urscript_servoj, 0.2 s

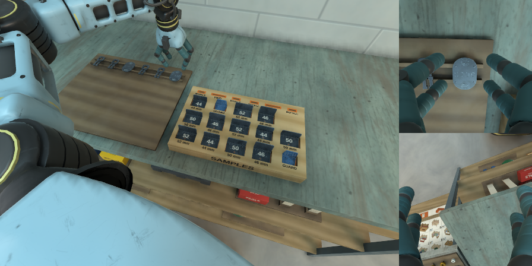R joints 102 91 -74 123 107 -114 -54, 332 -370 187, 0 0 -100, 0 100 0, 112, tips 19 -66 131, 19 66 131, -19 66 131, -19 -66 131. L joints 105 72 -106 90 -92 81 -51, 519 437 67, 17 6 -98, 35 -94 0, 46, tips 18 31 131, 19 -31 131, -19 -31 131, -19 31 131. Torso joints 577. Base. Head 36 56. Camera 110 42 465, 45 33 -83, 59 -81 0
servoj([1.7882, 1.5819, -1.2869, 2.1518, 1.8599, -1.9866, -0.9399]) # right
rq_move(0) # right
set_thumb([0.019, -0.066, 0.131]) # right
set_index([0.019, 0.066, 0.131]) # right
set_middle([-0.019, 0.066, 0.131]) # right
set_ring([-0.019, -0.066, 0.131]) # right
servoj([1.8385, 1.2483, -1.8434, 1.5658, -1.6014, 1.4064, -0.8928]) # left
rq_move(150) # left
set_thumb([0.018, 0.031, 0.131]) # left
set_index([0.019, -0.031, 0.131]) # left
set_middle([-0.019, -0.031, 0.131]) # left
set_ring([-0.019, 0.031, 0.131]) # left
set_torso([0.577])
set_base([0.000, 0.000, 0.0000])
set_head([0.6282, 0.9763])

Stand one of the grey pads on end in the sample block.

servoj([1.7878, 1.5824, -1.2873, 2.1523, 1.8594, -1.9857, -0.9401]) # right
servoj([1.8082, 1.2546, -1.8548, 1.5827, -1.6221, 1.3627, -0.8768]) # left
rq_move(149) # left
set_thumb([0.018, 0.032, 0.131]) # left
set_middle([-0.019, -0.032, 0.131]) # left
set_ring([-0.019, 0.032, 0.131]) # left
set_base([0.000, 0.000, -0.0003])
